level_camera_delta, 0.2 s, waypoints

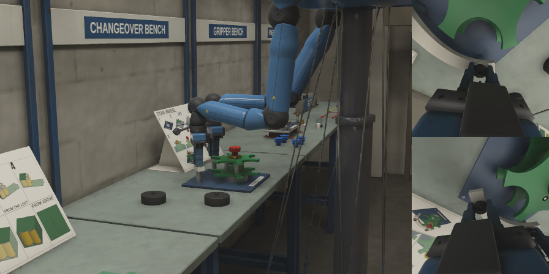R 27 479 2319, 0 100 0, 36 0 -93, 29. L -35 479 2160, 0 100 0, 16 0 -99, 29. Base. Camera 571, 0 17 99, 100 1 0

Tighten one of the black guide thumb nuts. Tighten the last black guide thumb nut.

R500500501501504500471 L501500500500504500471 B500500500
